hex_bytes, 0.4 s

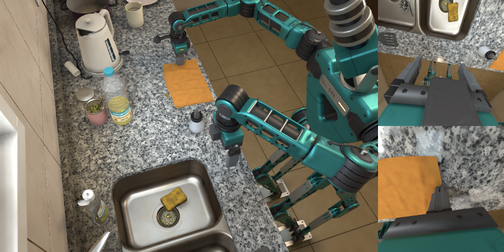R -49 1016 1059, 1 100 -3, -28 3 96, 2. L 95 793 479, 0 100 0, -29 0 96, 94. Camera 1929, -1 82 57, 100 1 0

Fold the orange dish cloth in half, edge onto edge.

8007366907C8804819FFF800800800800800800000
